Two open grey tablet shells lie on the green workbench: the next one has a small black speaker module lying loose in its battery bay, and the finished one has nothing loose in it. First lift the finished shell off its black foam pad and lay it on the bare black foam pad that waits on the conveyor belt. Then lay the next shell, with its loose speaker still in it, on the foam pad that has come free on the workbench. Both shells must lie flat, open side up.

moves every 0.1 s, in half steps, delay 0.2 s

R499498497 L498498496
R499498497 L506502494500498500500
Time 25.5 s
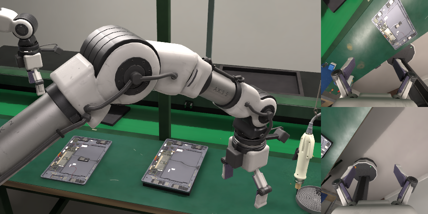C531 R542647404500600500550500413096e482555369 L391644530500600500550500413096e317566517

L521508492500496500497
L545516486498492499507
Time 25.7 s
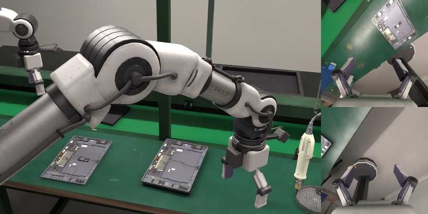C531 R542647404500600500550500413096e482555369 L392644530500600500550500414096e318565517

L568526479499486497496
L584534476500484496500
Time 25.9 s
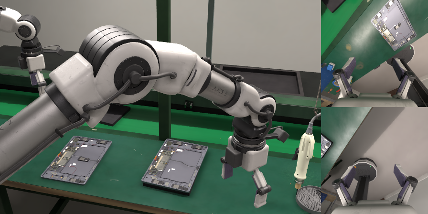C531 R542647404500600500550500413096e482555369 L398647528499600499554499416093e327556515

L592536476499484494493
L594536475499482494500
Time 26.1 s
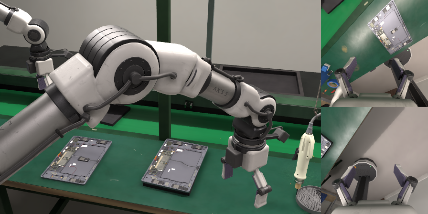C531 R543647404500600500550500413096e482555369 L405650526499600499558500418089e344547513

L594538475499482494494
L593538474497482493500
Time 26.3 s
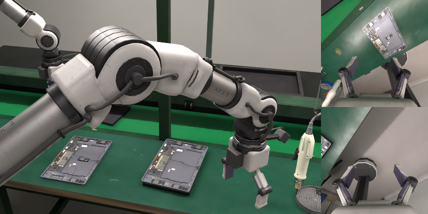C531 R543647404500600500550500413096e482555369 L415654524500600499563499422083e361543509

L592538476497482493494
L594538475499482494500
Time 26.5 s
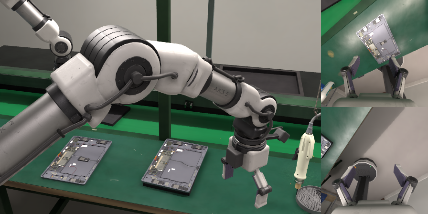C531 R543647404500600500550500413096e482555369 L425659522501600498567498426077e377543504

L594538475499482494497
L593538474497482493500
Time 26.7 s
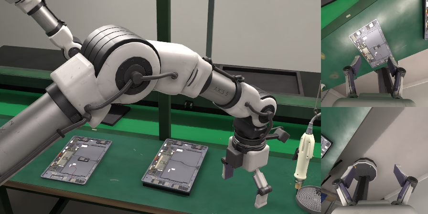C531 R543647404500600500550500413096e482555369 L435663519502600498572497431071e390545499

L592538476497482493500
R497498498 L593538477499482494500
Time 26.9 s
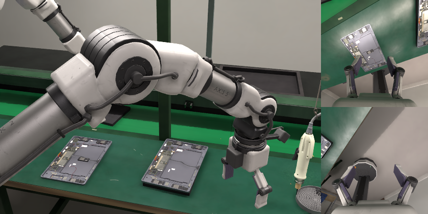C531 R543647404500600500550500413096e482555369 L445667517503600498577496436067e401549495

L594538475499482494500
L594538475497482493500
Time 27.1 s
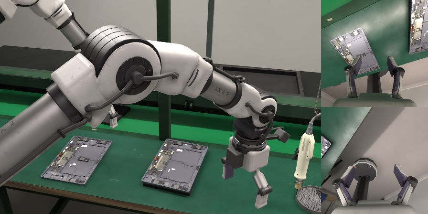C531 R543647404500600500550500413096e482555369 L454672514504600497581495441067e410555490

L593538477497482493503
L591538477499482494503
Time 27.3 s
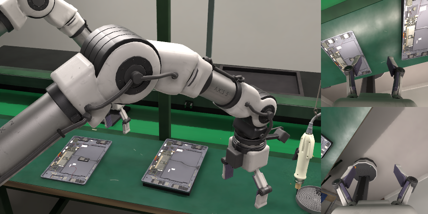C531 R543647404500600500550500413096e482554369 L465676512505600497584494447067e417561486

L592538476499482494500
L592538476499482494496
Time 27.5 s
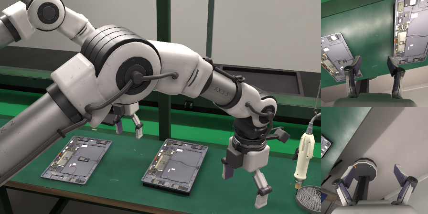C531 R543647404500600500550500413096e482554369 L474680510506600497588493452070e423568483

L588536478499482494500
L573530483499486494500
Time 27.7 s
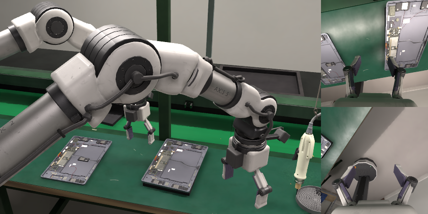C531 R543647404500600500550500413096e482554369 L484684507507600497590492458070e428577480

L552522486499490494500
L529512492
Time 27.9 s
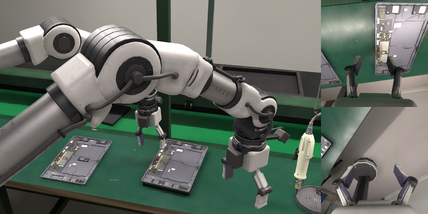C531 R543647404500600500550500413096e482554369 L492688505508600497592491463066e431585477

L512502496
hold
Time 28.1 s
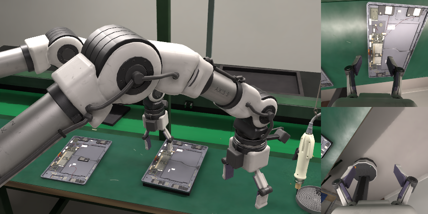C531 R543647404500600500550500413096e482554369 L496690504509600496593490465066e432590476

hold
L496498500
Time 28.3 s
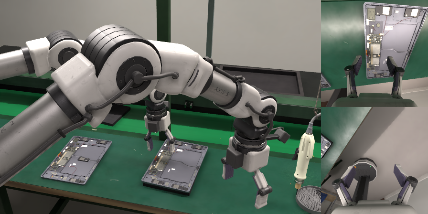C531 R543647404500600500550500413096e482554369 L497690504509599496593490465066e433590476

L496498500500498500500
L498500499
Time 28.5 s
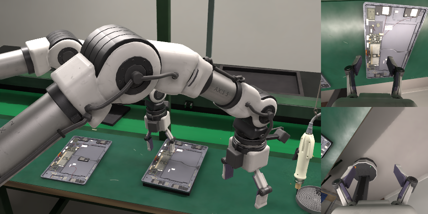C531 R543647404500600500550500413096e482554369 L496690504510599496593490465066e433590476

L498512499
L497524498
